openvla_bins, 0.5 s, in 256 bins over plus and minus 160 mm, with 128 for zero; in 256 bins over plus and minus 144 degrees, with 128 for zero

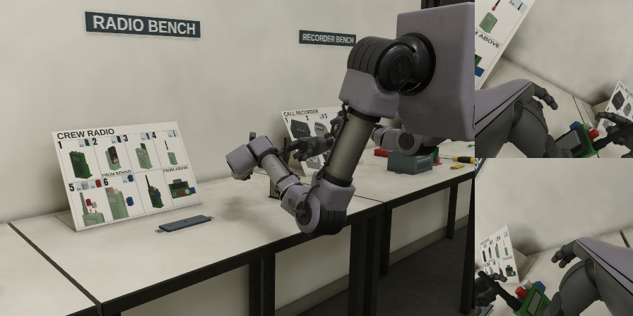R 201 -9 1589, -66 52 -54, -69 -14 71, 90, tips 15 -6 124, 25 99 125, 5 100 125, -11 40 66, -27 38 59. L 68 26 1451, 68 17 72, 73 0 -69, 44, tips 15 -6 124, 24 -86 126, 5 -43 74, -11 -40 65, -27 -38 59. Base. Camera 1229, -1 -98 -19

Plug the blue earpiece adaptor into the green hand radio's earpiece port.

done
